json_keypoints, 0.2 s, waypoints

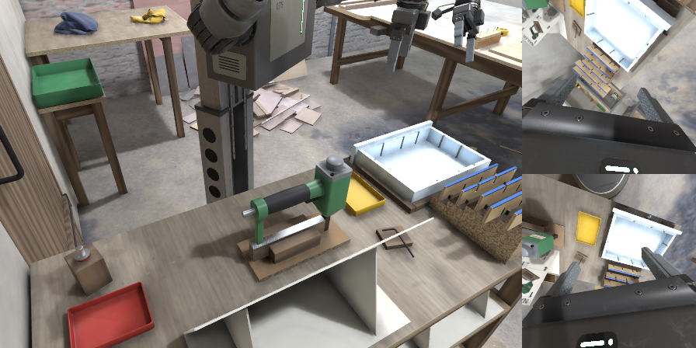R 456 -28 373, 0 0 -100, 0 100 0, 110. L 579 291 324, 27 -63 -73, 33 77 -54, 110. Base. Camera 635 -946 687, -42 67 -61, 84 54 1
{"right": {"points": [456.3, -27.7, 493.1, 456.3, -92.7, 373.2, 456.3, 37.3, 373.1]}, "left": {"points": [546.5, 366.8, 411.3, 600.5, 341.4, 288.6, 557.7, 241.1, 359.3]}, "base": [0.0, 0.0, 0.000]}

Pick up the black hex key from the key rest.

{"right": {"points": [456.0, -28.1, 492.8, 456.0, -93.1, 372.8, 456.0, 36.9, 372.8]}, "left": {"points": [558.9, 320.2, 418.2, 627.9, 301.3, 302.0, 546.1, 208.2, 341.2]}, "base": [-0.1, 0.0, 0.001]}
